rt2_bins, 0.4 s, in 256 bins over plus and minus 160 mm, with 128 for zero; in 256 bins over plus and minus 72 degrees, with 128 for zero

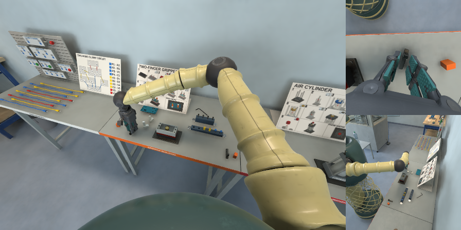R 697 190 41, 1 -1 -100, 67 75 0, 24. Base. Head -6 45. Camera 131 -9 706, 70 -7 -71, -11 -99 0

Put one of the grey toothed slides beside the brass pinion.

0 128 128 124 128 128 128 200 128 128 128 128 128
